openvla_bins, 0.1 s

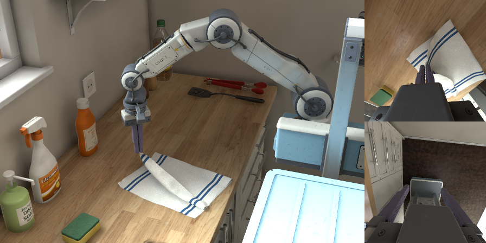R 607 -111 1663, 2 87 50, 94 15 -30, 80. L -137 85 1505, 2 87 49, 93 -19 31, 2. Camera 1850, -2 -87 -50

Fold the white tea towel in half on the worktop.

128 128 128 128 128 128 255 120 143 132 128 133 130 0
